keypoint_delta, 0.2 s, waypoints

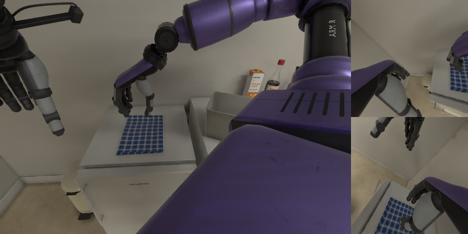R -170 393 601, 4 100 0, -99 4 12, 71, tips 27 35 217, 37 131 219, 7 134 219, -22 133 213, -48 136 191. L -377 258 384, 0 100 0, 75 0 -66, 168, tips 26 18 216, 37 -182 218, 7 -183 219, -22 -184 213, -49 -181 180. Head -49 34. Camera 608, 1 57 82, 100 -1 0

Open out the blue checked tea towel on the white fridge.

R482527489484504503497497492t499501500i500496500m500490500r500495500l500496500 L500500500500500500500500500
